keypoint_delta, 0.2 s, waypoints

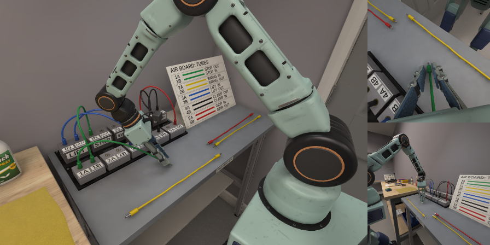R -50 474 537, 51 86 9, 17 0 -99, 20. Base. Camera 518, 2 52 85, 100 -4 0

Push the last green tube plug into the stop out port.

R502509501499501501499501501 B499500500
